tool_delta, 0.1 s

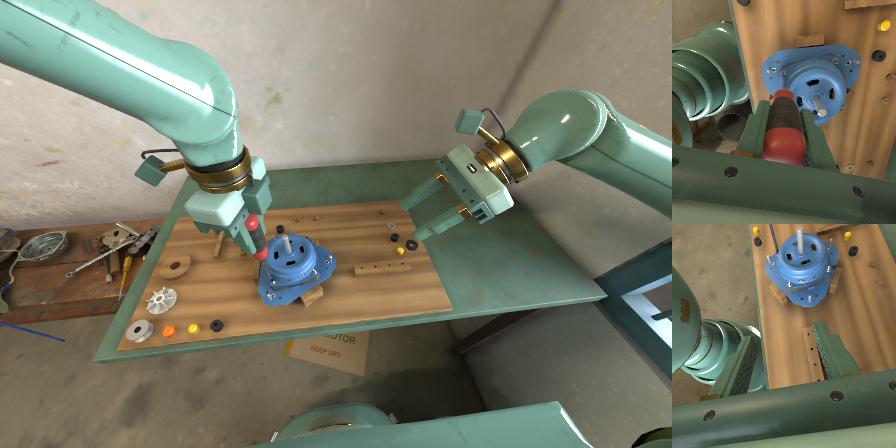R 131 277 255, -70 71 -9, -12 1 99, 58. L -136 292 225, 0 100 0, 21 0 98, 29. Base. Camera 524, 0 75 66, 100 0 0

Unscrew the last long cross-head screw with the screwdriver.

R500500500500500500500 L500500501500499500471 B500500500
